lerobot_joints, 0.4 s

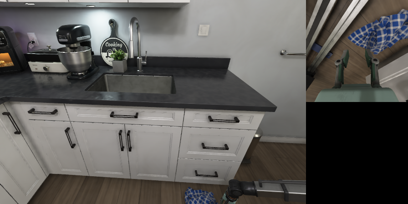R joints -77 69 105 105 0 -68 -58, 190 609 196, 0 0 -100, 70 71 0, 46. Torso joints 179. Base. Camera -340 1095 1314, 87 5 -50, 6 -100 1
{"j1.pos": -77.1, "j2.pos": 68.5, "j3.pos": 105.3, "j4.pos": 105.3, "j5.pos": -0.2, "j6.pos": -68.4, "j7.pos": -58.0, "grip.pos": 48, "t1.pos": 179.0, "forward.pos": 0.0, "left.pos": 0.0, "turn_left.pos": 0.0}

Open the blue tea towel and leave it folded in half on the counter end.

{"j1.pos": -77.1, "j2.pos": 68.3, "j3.pos": 105.8, "j4.pos": 105.8, "j5.pos": -0.2, "j6.pos": -68.2, "j7.pos": -58.0, "grip.pos": 48, "t1.pos": 134.2, "forward.pos": 0.0, "left.pos": 0.2, "turn_left.pos": 0.0}
